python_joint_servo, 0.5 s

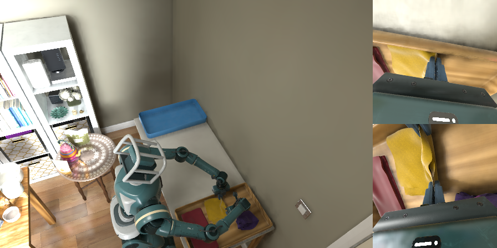R joints 71 27 -77 51 -87 88 -69, 554 -199 801, -22 25 -94, 98 5 -22, 3. L joints 79 -8 -100 40 -83 68 136, 552 -83 803, 0 -19 -98, 100 -2 1, 3. Torso joints 361. Base. Camera -37 -758 2451, 27 62 -73, 93 -36 4
right.servo_j([1.231, 0.467, -1.352, 0.889, -1.518, 1.539, -1.210])
right.gripper.move(0.003)
left.servo_j([1.387, -0.144, -1.746, 0.706, -1.448, 1.196, 2.374])
left.gripper.move(0.003)
torso.move(0.361)
base.move(0.000, 0.000, 0.000)

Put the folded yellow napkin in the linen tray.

right.servo_j([1.240, 0.393, -1.357, 0.740, -1.528, 1.529, -1.287])
right.gripper.move(0.000)
left.servo_j([1.370, -0.161, -1.752, 0.664, -1.460, 1.169, 2.351])
left.gripper.move(0.000)
